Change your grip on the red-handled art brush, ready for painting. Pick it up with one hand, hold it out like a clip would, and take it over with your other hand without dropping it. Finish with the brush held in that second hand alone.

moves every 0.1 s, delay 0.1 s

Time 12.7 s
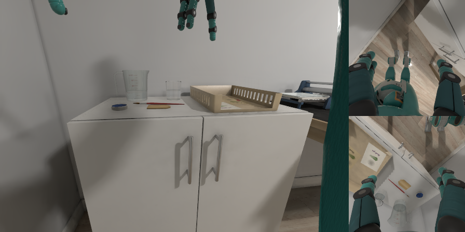C517 R520470352500600500439500421126t500425646i512574647m488574647e579406306 L449474293500600499562500579126t500575645i512426647m488426647e413447236

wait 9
R500501501t500501500i500499500m500499500
R499504503501499502500t500509500i500491500m500491500
R498509507502497504500t500512500i500488500m500488500e510512509
R494519517504493506500t500511500i500489500m500489500e516527523
R489529527505490507500t500508499i500490499m500490499e516539535
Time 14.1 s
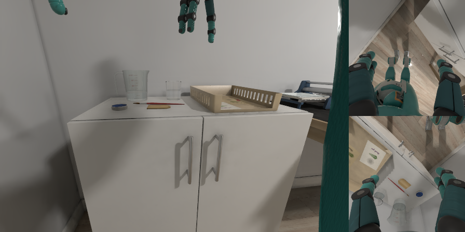C517 R519471353497600502440500420116t500433646i512566647m488566647e581409308 L449474293501600499562500579126t500575645i512426647m488426647e413447236

R485534533504488506500t500507500i500489500m500489500e506539538
R483533535504487504500t500506500i500489500m500489500e495531535
R482533536503487502500t500506500i500488500m500488500
R482533536503487500500t500507500i500489497m500489497
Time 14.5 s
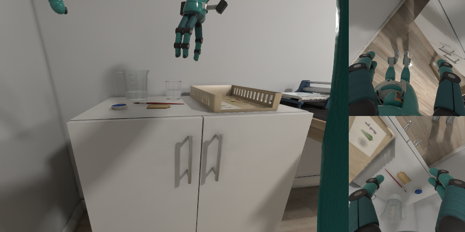C517 R513485367487599506455500411094t500442646i512553647m488553647e583424323 L449474293500600499562500579126t500575645i512426647m488426647e413447236

R482535536502487498500t500507500i500489493m500489493
R483535535501488496500t500508500i500488487m500488487
R483536534500487495500t500509498i500488486m500488486
R482537533499487495500t500509494i500489490m500489490
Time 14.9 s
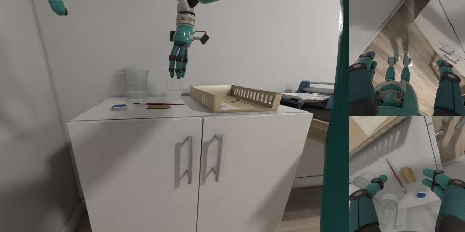C517 R506499382488599506473502404071t500450646i512538641m488538641e575443338 L449474293500600499562500579126t500575645i512426647m488426647e413447236

R483537530499488494500t500509491i500489495m500489495
R486538527499488493500t500510488i500490499m500490499
R490534520499490494500t500511489i500495500m500495500
R493529513499492496500t500510492i500495500m500495500
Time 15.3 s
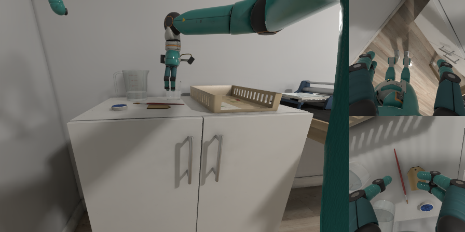C517 R499515395496600501491501400046t500462637i512525631m488525631e560465348 L449474293500600499562500579126t500575645i512426647m488426647e413447236

R497520507500494498500t500508496i500496500m500496500
R499513504501496499500t500506499
R501506501t500505500
R501502500
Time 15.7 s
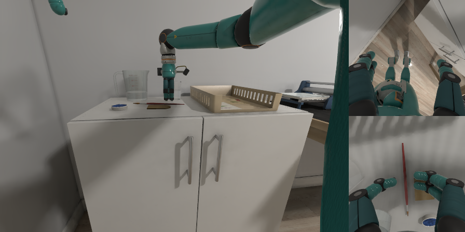C517 R497525399500600500501500400030t500473629i512520631m488520631e553471350 L449474293500600499562500579126t500575645i512426647m488426647e413447236

Rt500505499i500498499m500498499
Rt500503500i500499500m500499500
Rt500502499i500498499m500498499
R499502501t500502500i500501500m500501500
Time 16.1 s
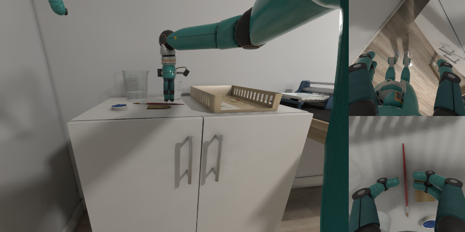C517 R497526399500600500501500400023t500478629i512518630m488518630e554471350 L449474293500600499562500579126t500575645i512426647m488426647e413447236

R499504502500501500500
R499505503t500502501i500499501m500499501
R499505502t500501500i500499500m500499500
R500506501t500501500
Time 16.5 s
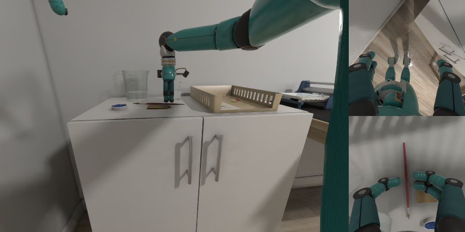C517 R497527400500600500500500400022t500479629i512519630m488519630e553472350 L449474293500600499562500579126t500575645i512426647m488426647e413447236

R500506500t500502499i500499499m500499499
R500505500t500502500i500499500m500499500
R500505500i500499500m500499500
R500505500t500502499i500498499m500498499
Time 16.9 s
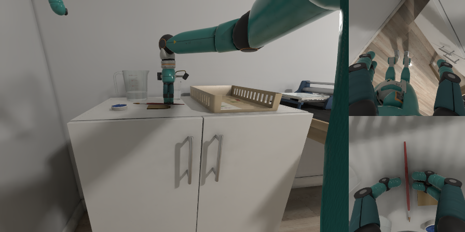C517 R496529400500600500500500400019t500481629i512517630m488517630e552473350 L449474293500600499562500579126t500575645i512426647m488426647e413447236

R500500500t500500501i500500501m500500501
hold
Rt500500501i500501501m500502502
hold
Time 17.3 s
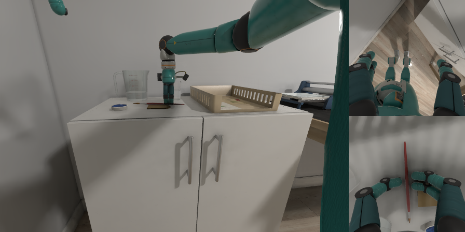C517 R496530400500600500500500400017t500482630i512517631m488516630e552473350 L449474293500600499562500579126t500575645i512426647m488426647e413447236

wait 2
Rt500502500i500498500m500499501
Rt500505500i500495500m500495501
Rm500495500
Rt500505500i500495500m500495500
Rt500504500i500494500m500494500
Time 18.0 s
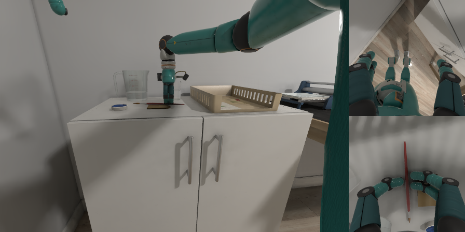C517 R496530400500600500500500400010t500486630i512514631m488513631e552473350 L449474293500600499562500579126t500575645i512426647m488426647e413447236

Rm500495500
Rt500503500i500494500m500495500
Rt500504499i500495499m500495499
Rt500500499i500498499m500499499
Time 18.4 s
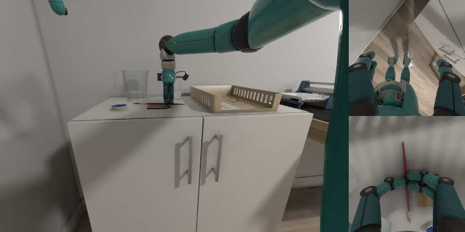C517 R496530400500600500500500400001t500489630i512508631m488508631e552473350 L449474293500600499562500579126t500575645i512426647m488426647e413447236

Rt500501498m500498499
Rt500503497i500498498m500497498
hold
hold
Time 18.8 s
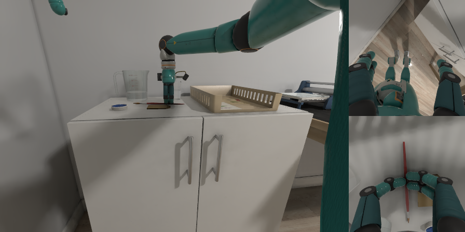C517 R496530400500600500500500400000t500489630i512507631m488507631e552473350 L449474293500600499562500579126t500575645i512426647m488426647e413447236

R500498500 L501501505502499499500t500494500i500506500m500506500
R500495500 L502501511504498498500t500488500i500512500m500512500e500495499
R500490499 L505503521507497497500t500488500i500512500m500512500e501490499
R500486499499500500500e501496499 L507504531510496495500t500490500i500511500m500511500e503489499
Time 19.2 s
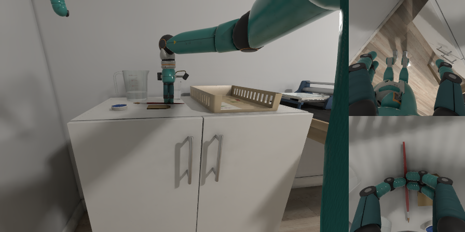C517 R496529400500600500500500400000t500489630i512507631m488507631e552473350 L450475296502600502561497580121t500570646i512432647m488432647e413446236

R499481498497502500500e496494501 L508505539513495494500t500493500i500511500m500511500e505497503
R498477497495503500500e492492502 L508506544515494493500t500495500i500511500m500511500
R497472495494504501500e493491501 L510507546516493492500t500495500i500511500m500511500
R496472490492505501500 L510508546517493492500t500494500i500511500m500511500
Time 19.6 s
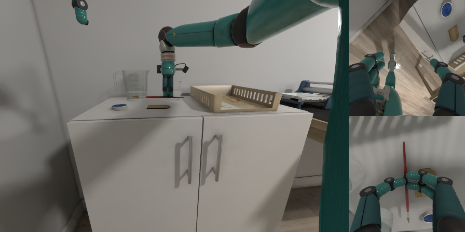C517 R496521399500600496498496400000t500489630i512507631m488507631e551470350 L453477312509598520554478582096t500559646i512446647m488446647e415445238

R495474487491506501500 L510508546517493492500t500493500i500511500m500511500
R493476484490506501500 L510508547517493492500t500492500i500511500m500511500
R492479480490505501500e496490500 L509509547516493492500t500491500i500512500m500512500
R492482478491505501500e498490501 L510510547516493493500t500491500i500512500m500512500
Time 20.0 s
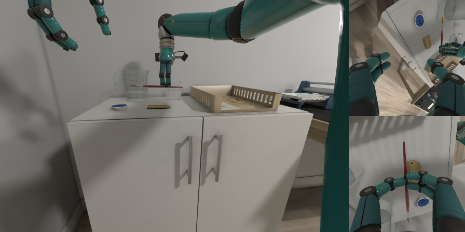C517 R494509393497599484490484402000t500489630i512507631m488507631e548467351 L458480332517589543541454579077t500551646i512458647m488458647e419451242

R492484477491506501500e501489500 L510512546517493493500t500491500i500512500m500512500
R491487475490506501500e501492500 L511513545517494492500t500491500i500506500m500506500
R490489475490505502500 L510514542515494493500t500489500i500506500m500506500
R490491475491505502500 L509515538514494494500t500488500i500504500m500504500
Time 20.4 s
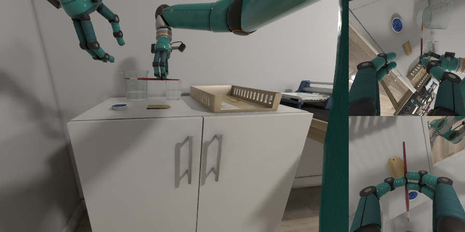C517 R490502383494595471483470406000t500489630i512507631m488507631e548462351 L463484352521574564528433569053t500541646i512471647m488471647e425459247

R493492478492505501500 L508514531512495494500t500488500
R494494482494504501500 L506512523510496495500t500494498i500507498m500507498
R495496488496502501500 L504509515507497497500t500496500i500501500m500501500
R497498493497501500500 L502506509504498498500t500498500
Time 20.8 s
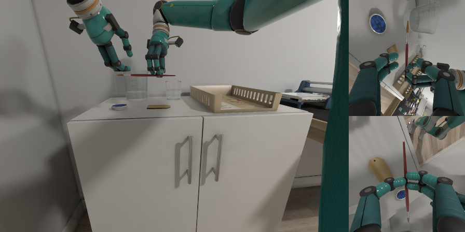C517 R487499373490592461477460411000t500489630i512507631m488507631e550462350 L466490366522561577517420558036t500528646i512475647m488475647e431466251

L501503504
L500501502t500499500
hold
L500500500
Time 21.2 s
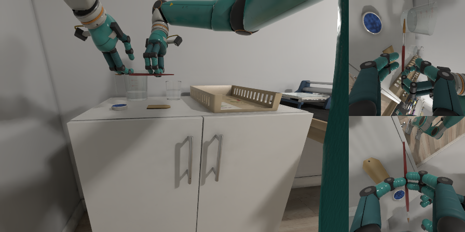C517 R486498371489591459476457413000t500489630i512507631m488507631e550462350 L467491369521557579515418556034t500526646i512475647m488475647e433468251

L500501500t500495500i500505500m500505500
L502507504t500497499i500503499m500503499
L505513509t500493498i500505498m500505498
L506516513t500499500i500501500m500501500
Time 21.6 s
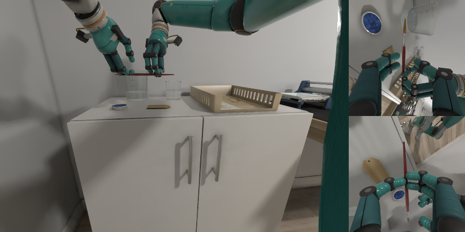C517 R486498371489591459476457413000t500489630i512507631m488507631e550462350 L467493370522557579515418556028t500523645i512478646m488478646e434469252

L505514514t500496499i500503499m500503499
L504510510t500499501i500501501m500501501
L502506506t500500501i500500501m500500501
L500503503t500497499i500502500m500502500
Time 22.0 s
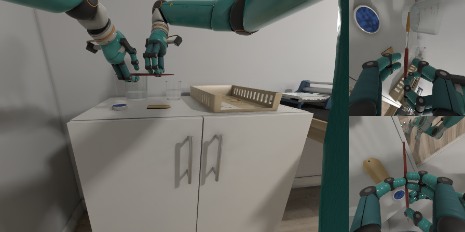C517 R486498371489591459476457413000t500489630i512507631m488507631e549462350 L469498375522557579515418556022t500520645i512481646m488481646e442470255

L501501501500501500500t500499500i500501500m500501500
Lt500495499i500504499m500504499
Lt500499501i500503500m500503500
Lt500497501i500504501m500504501
Lt500497501i500504501m500504501
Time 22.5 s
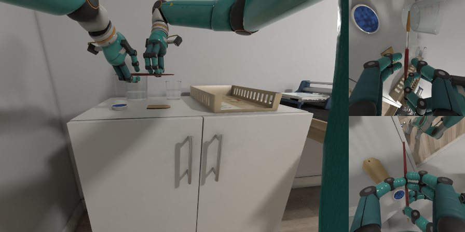C517 R486498371489590459476457413000t500489630i512507631m488507631e549462350 L470499375522557579515418555017t500517645i512483646m488483646e444470255

Lt500496500i500504500m500504500
L499500500t500495500i500506500m500506500
Lt500495500i500506500m500506500
Lt500495500i500505500m500505500
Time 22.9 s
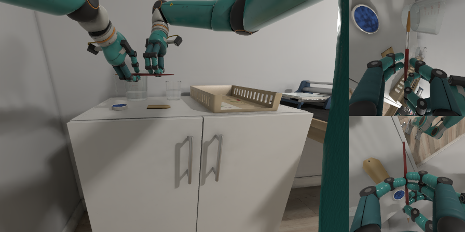C517 R486498371489590459476457413000t500489630i512507631m488507631e549462350 L470499375522557579515418555010t500513645i512487647m488487647e444470255

Lt500499499i500501499m500502499
Lt500495498i500504498m500504498
Lt500491496i500507497m500507497
Lt500488495i500509496m500509496
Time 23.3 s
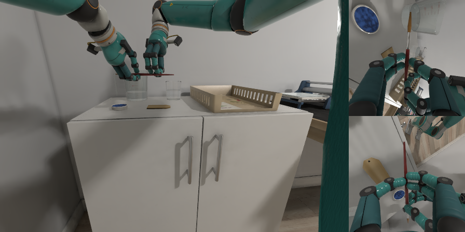C517 R486498371489591459476457413000t500489630i512507631m488507631e549462350 L469499375522557579515418555006t500512646i512489647m488489647e444470255

Lt500489495
Lm500509496
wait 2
Rt500502499i500499500m500498499
R500498500t500501500i500499500m500499500
R501495502t500498500i500502500m500502500
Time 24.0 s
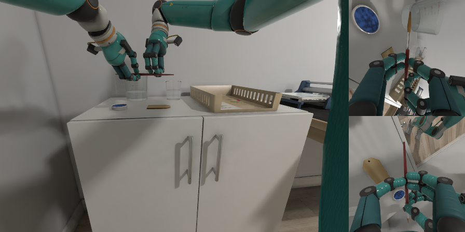C517 R486498371489590459477457413000t500489630i512507631m488507631e549462350 L469499375522557579515418555004t500511645i512490646m488490647e444470255

R501491504t500497500i500503500m500503500e499493499
R502483508t500495500i500506500m500506500e494487500
R503476511t500497500e492483500
R503473513t500490500i500512500m500512500e489481499 Le500500500
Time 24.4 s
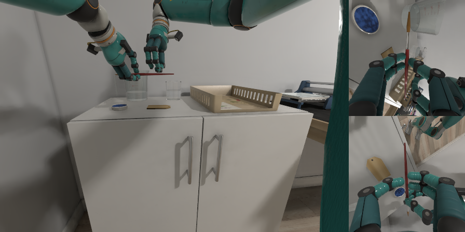C517 R487492374489590459477457413007t500486630i512510631m488510631e548460350 L469499375522557579515418555004t500511645i512490646m488490646e444470255

R503473513t500483500i500517500m500517500e487478498 Le500500500
R502473512t500498500i500503500m500503500e488473495
R503476511t500495500i500506500m500506500e489471494
R503479510t500491501i500510501m500510501e487472494
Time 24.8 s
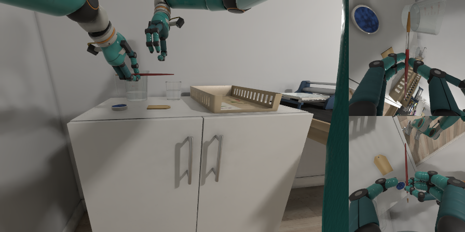C517 R488481379489590458477457413028t500476630i512521631m488522631e543450349 L469499375522557579515418555004t500511645i512490646m488490646e444470255

R503482509t500485507i500521512m500521512e486475494
R502482509t500477515i500525515m500525515e484475492
R502484508t500474514i500527513m500527513e481477492
R502487507t500471509i500527506m500527506e481481492
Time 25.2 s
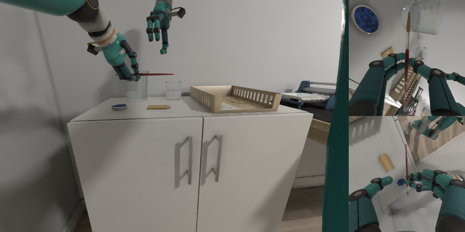C517 R489473383489590458477457413068t500458640i512543643m488544643e537439347 L469499375522557579515418555004t500511645i512490646m488490646e444470255

R503488506t500475503i500525502m500525502e481484492
R502492504501501499500e488489494
R501497502t500489499i500510499m500510499
Rt500494499
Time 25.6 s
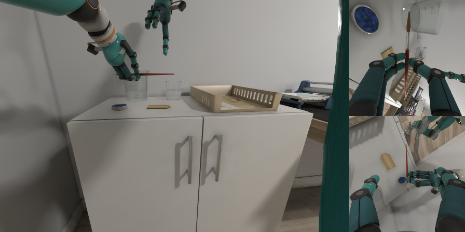C517 R489468385489591459476458413125t500429646i512572647m488572647e529431344 L469499375522557579515418555004t500511645i512490646m488490646e444470255

hold
Ri500501500
hold
hold
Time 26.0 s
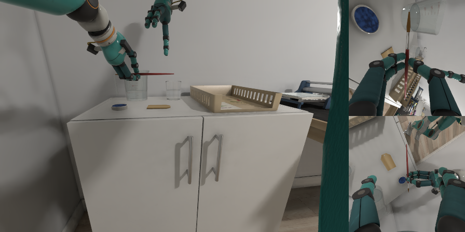C517 R489469385489591459476458413126t500425645i512574646m488574646e529431344 L469499375522557579515418555004t500511645i512490646m488490646e444470255

hold
hold
hold
hold
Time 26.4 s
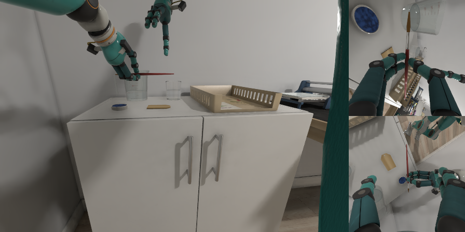C517 R489469385489591459476458413126t500424645i512574646m488574646e529431344 L469499375522557579515418555004t500511645i512490646m488490646e444470255

hold
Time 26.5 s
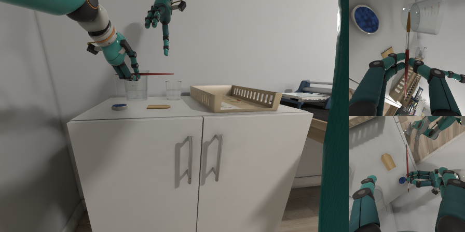C517 R489469385489591459476458413126t500424645i512574646m488574646e529431344 L469499375522557579515418555004t500511645i512490646m488490646e444470255

hold
hold
hold
hold
hold
hold
hold
hold
hold
hold
hold
hold
hold
hold
hold
hold
hold
hold
hold
hold
hold
hold
hold
hold
hold
hold
hold
hold
hold
hold
hold
hold
hold
hold
hold
hold
hold
hold
hold
hold
hold
hold
hold
hold
hold
hold
hold
hold
hold
hold
hold
Lt500489495i500508497m500508497
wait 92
done
